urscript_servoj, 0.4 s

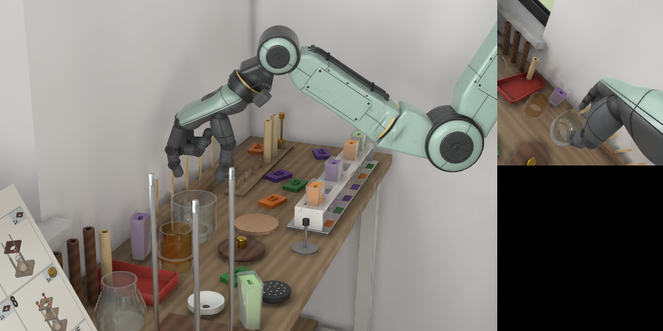R joints -71 21 102 -6 -83 6, 284 591 146, 5 4 -100, 45 89 6, 35, tips 19 19 149, 20 93 150, 8 53 89, -13 49 79. Torso joints 653. Base. Camera -1054 955 681, 88 -30 -35, -32 -95 1
servoj([-1.2457, 0.3693, 1.7839, -0.1094, -1.4546, 0.1074])
rq_move(177)
set_thumb([0.019, 0.019, 0.149])
set_index([0.020, 0.093, 0.150])
set_middle([0.008, 0.053, 0.089])
set_ring([-0.013, 0.049, 0.079])
set_torso([0.653])
set_base([0.000, 0.000, 0.0000])

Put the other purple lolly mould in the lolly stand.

servoj([-1.2798, 0.4286, 1.6796, -0.1374, -1.4176, 0.1779])
rq_move(175)
set_thumb([0.020, 0.018, 0.149])
set_index([0.020, 0.094, 0.150])
set_base([0.000, 0.000, -0.0004])
